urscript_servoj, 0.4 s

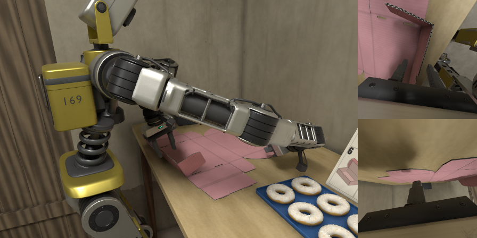R joints 64 34 -83 45 -38 66 -110, 563 -168 52, 7 84 -54, -99 -1 -14, 0. L joints 82 1 -110 131 60 -91 45, 218 -7 77, 26 1 -97, -97 -1 -26, 50. Torso joints 428. Base. Camera -119 -773 477, 43 84 -32, 88 -47 -5
servoj([1.1149, 0.5982, -1.4497, 0.7818, -0.6582, 1.1545, -1.9112]) # right
rq_move(255) # right
servoj([1.4314, 0.0243, -1.9230, 2.2923, 1.0440, -1.5887, 0.7796]) # left
rq_move(139) # left
set_torso([0.428])
set_base([0.000, 0.000, 0.0000])

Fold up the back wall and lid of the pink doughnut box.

servoj([0.9855, 0.6093, -1.3411, 0.7290, -0.4983, 1.1462, -1.8962]) # right
servoj([1.3677, 0.0539, -2.0341, 2.1816, 0.9191, -1.4871, 0.7160]) # left
set_base([0.000, 0.000, 0.0003])
